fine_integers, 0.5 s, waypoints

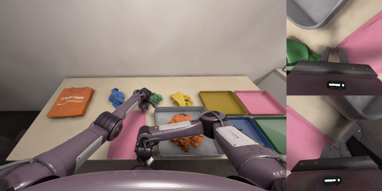R 240 -15 21, 0 0 -100, -72 -69 0, 30. L 588 -26 23, 0 0 -100, -69 72 0, 30. Base. Head 0 50. Camera 131 -16 762, 64 1 -77, 0 -100 -1
24023,-1509,2134,-28879,12303,41,2996,58804,-2639,2334,11721,-29101,37,3044,0,0,0,9,8743

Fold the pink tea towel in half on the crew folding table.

23392,-2027,9547,-28899,12319,30,2996,59551,-3084,9756,11721,-29116,-29,3042,0,-4,-5,3,8742
